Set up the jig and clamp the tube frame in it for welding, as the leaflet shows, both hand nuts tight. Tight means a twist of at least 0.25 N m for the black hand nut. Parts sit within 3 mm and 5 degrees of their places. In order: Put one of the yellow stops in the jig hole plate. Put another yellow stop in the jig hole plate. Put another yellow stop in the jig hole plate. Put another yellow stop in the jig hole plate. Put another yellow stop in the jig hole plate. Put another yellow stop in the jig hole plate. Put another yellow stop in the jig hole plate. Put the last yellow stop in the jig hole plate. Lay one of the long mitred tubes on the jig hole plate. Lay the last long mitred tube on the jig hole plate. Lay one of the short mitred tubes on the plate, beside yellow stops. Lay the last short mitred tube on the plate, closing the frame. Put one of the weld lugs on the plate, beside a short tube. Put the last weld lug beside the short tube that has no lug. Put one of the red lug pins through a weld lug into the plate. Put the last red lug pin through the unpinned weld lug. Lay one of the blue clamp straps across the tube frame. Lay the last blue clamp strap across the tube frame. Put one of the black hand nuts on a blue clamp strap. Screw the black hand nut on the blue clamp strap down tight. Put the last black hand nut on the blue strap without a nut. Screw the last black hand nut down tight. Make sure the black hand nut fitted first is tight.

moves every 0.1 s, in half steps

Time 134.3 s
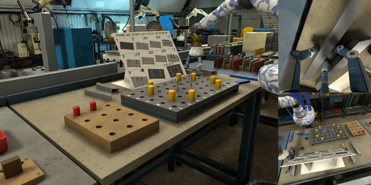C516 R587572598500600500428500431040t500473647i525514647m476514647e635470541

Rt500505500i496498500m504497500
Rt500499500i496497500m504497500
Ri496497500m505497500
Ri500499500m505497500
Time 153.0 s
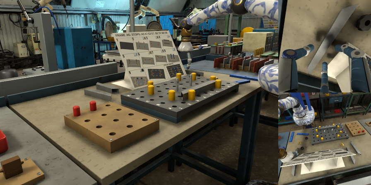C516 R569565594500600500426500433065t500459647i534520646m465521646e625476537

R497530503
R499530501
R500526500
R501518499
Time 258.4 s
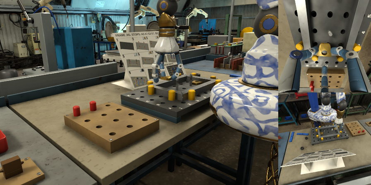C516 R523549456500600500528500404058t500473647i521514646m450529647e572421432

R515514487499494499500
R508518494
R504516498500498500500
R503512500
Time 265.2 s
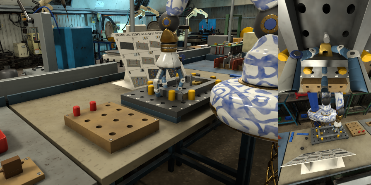C516 R525562455500600500526500403059t500475646i526514647m450529647e563426438

Ri488501499
Ri487499498
R499500499t500489499i503505499
Rt500492498i507503499
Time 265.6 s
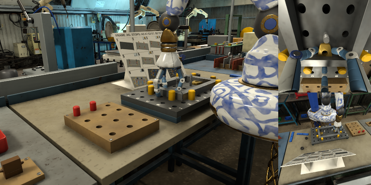C516 R525562454500600500526500403062t500470647i522518647m450529647e563426437

Rt500493497i508499498
Rt500492500i510501500
Rt500494501i506501500
Rt500497502
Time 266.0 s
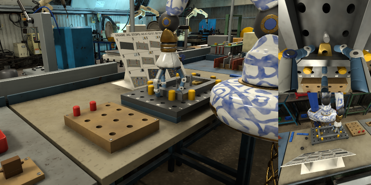C516 R524562454500600500526500403074t500461646i533519647m450529647e563426437

Ri501500500
hold
Rt500501500
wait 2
R500490500
R500478500
R500462500
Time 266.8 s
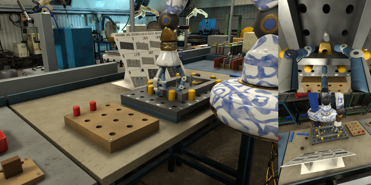C516 R524560454500600500526500403073t500462647i533519647m450529647e565425436

R499452499
R487442493
R472442486
R446460473
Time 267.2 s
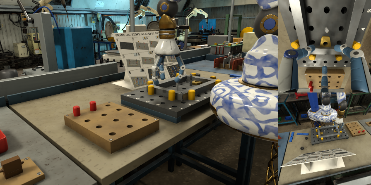C516 R522549453500600500526500403073t500462647i533519647m450529647e571421430

R426484459
R413498453
R412500451
R413498453
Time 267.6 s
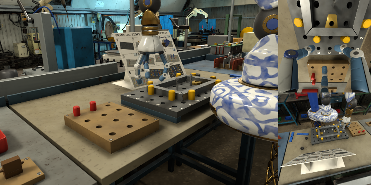C516 R505547444501600500526500403073t500462647i533519647m450529647e562424430

R412498454
R412500454500502503500
R412502457
R416502455
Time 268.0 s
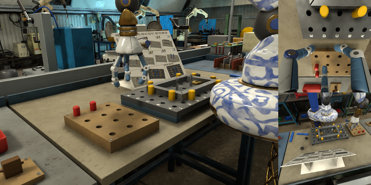C516 R487547435500600500525500403073t500462647i533519647m450529647e551429429

R420502457
R426500459
R429498462
R435500465
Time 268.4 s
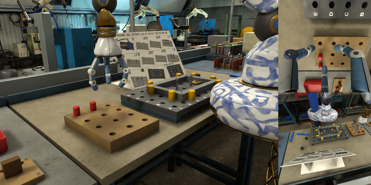C516 R471547426501600500525500403073t500462647i533519647m450529647e540436427

R443506467
R455516475
R467524480500502500500
R478528488
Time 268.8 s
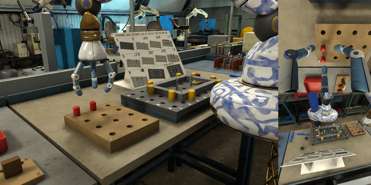C516 R461550421501600500524500403073t500462647i533519647m450529647e533443425

R488526492
R496522496500500503500
R499516499
hold
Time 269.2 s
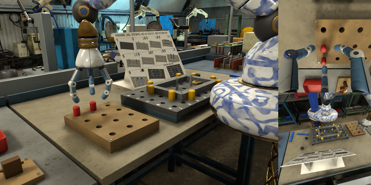C516 R459554420500600500524500403073t500462647i533519647m450529647e530446424

hold
hold
R501500501
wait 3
R497500500t500505500i496498500m505497500
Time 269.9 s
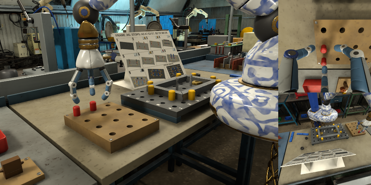C516 R459555420500600500524500403073t500463647i533519647m450529647e530446424

R497502500m510494500
R497506500t500505500i496498500m510494500
R497508500t500505500i496498500m510494500
R494510500i496498500m510494500
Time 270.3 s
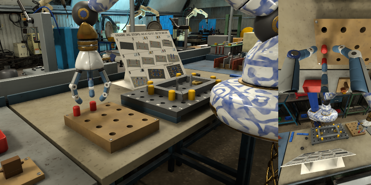C516 R459556420500600500524500403055t500470647i528516647m462522647e529447424

R496514499m510494500
R499516499i498499500m511494500
R500516500t500503499i497498499m502499499
R500516500t500508497i490494496m507496497
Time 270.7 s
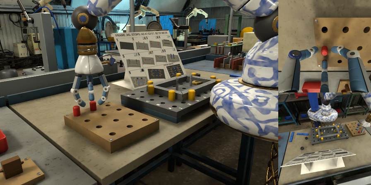C516 R458559420500600500524500403043t500473646i524514646m471517646e528449424

R499514499t500499500i500499500m504498500
R500510500t500501500i498499500m505497500
R500506500t500496501i505503502m501499501
Rt500498501m500500501
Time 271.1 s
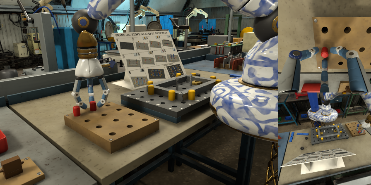C516 R458562420500600500524500403038t500473646i523513646m476514646e527450425

R500502500
hold
R500500500
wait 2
Rt500505500i496498500m504498500
R501498501
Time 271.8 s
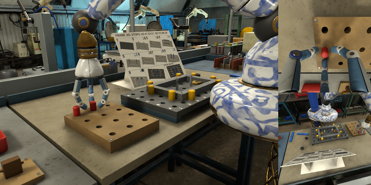C516 R458562420500600500524500403037t500474647i523513646m477513647e527450425

Rt500506500i496498500m505497500
Rt500505500i496498500m504497500
Rt500505500i496498500m504497500
Rt500505500i496498500m505497500
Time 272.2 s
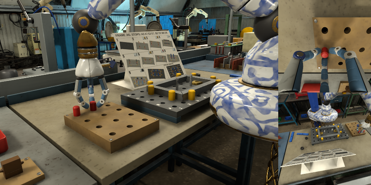C516 R458561420500600500524500403025t500481647i519511646m482510647e527450425

Rt500505500i496498500m505498500
Rt500505500i496497500m505498500
Rt500500499i496497500m505497500
Rt500502499i499499499m501499499
Rt500510496i490494495m510494494
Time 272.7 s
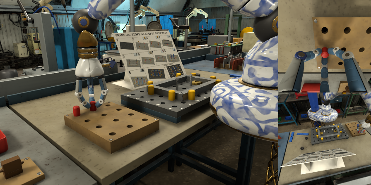C516 R458561420500600500524500403018t500483647i516509647m486508647e527450425

Rt500518491i480489488m519489487
Rt500522488i474485482m526486482
hold
R501496499
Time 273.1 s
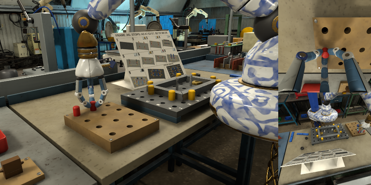C516 R458562420500600500524500403014t500486646i515509646m488507646e527450425

R501490499i475484482
R501482499t500514493i481488488m518490489
R500472497i482488489m517491490
R499462499
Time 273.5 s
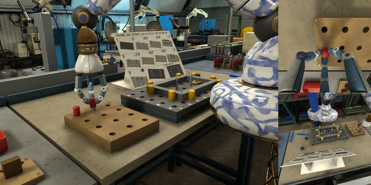C516 R458557420500600500524500403015t500486646i515509646m488507646e528448424

R500450500
R503440503t500516491i479487486m520490487
R509434505t500518490i477485484m522488485
R517434511t500520489i474484482m525487483
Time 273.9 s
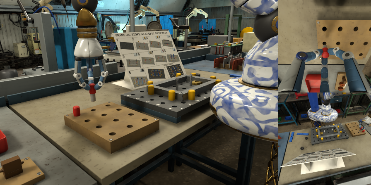C516 R459545420499600500524500403015t500486646i515509646m488507646e533443424

R543450521
R568470535
R583486546
R585494546
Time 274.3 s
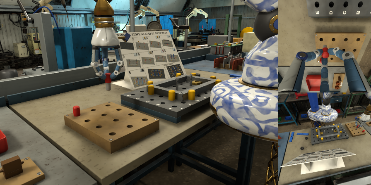C516 R473539428499600500524500403014t500486646i515509646m488507646e544433426

R587498544
R585500543
R587500544
R584500545
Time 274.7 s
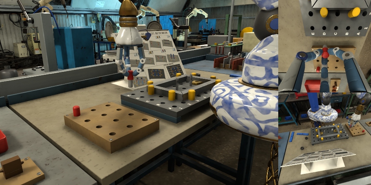C516 R491540437499600500524500403014t500486646i515509646m488507646e557426428

R583498543
R583500543
R580500540
R574500538
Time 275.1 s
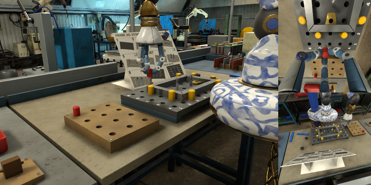C516 R508540445499600500524500403014t500486646i515509646m488507646e568421427

R567500534
R558498531i474483481m524489484
R551498528
R545500525
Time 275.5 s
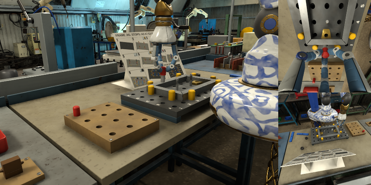C516 R520540451499600500524500403014t500486646i515509646m488507646e575418425

R538508521
R530514517
R519522509
R507524504
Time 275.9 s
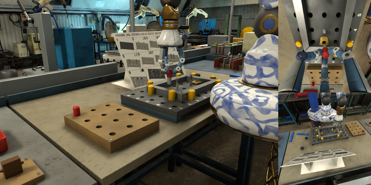C516 R525543454500600500524500403014t500486646i515509646m488507646e576418426

R501520501
R501512501
R501506501
hold
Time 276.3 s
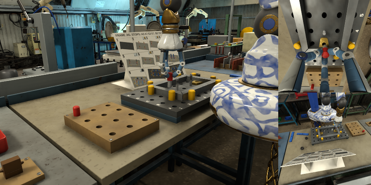C516 R525546454500600500524500403014t500486646i515509646m488507646e574419428

hold
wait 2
R500500500
R499504501
R497508503500500497500
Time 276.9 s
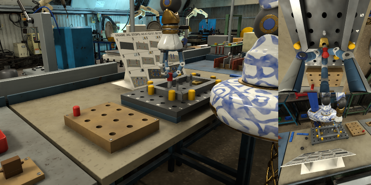C516 R525546454500600500524500403014t500486646i515509646m488507646e574419428

R496510502
R496510502501500499500
R499508501501500499500
R500506503
